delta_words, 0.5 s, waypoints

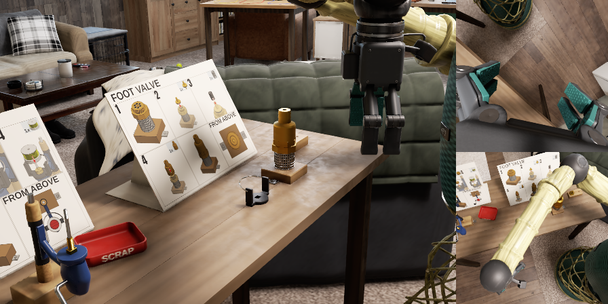R 205 281 746, 0 100 0, -7 0 -100, 112. Base. Camera 1382, -1 37 93, 100 3 0

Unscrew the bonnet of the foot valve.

R left 3 down 2 away 17 cw 8 close 12 B500500500
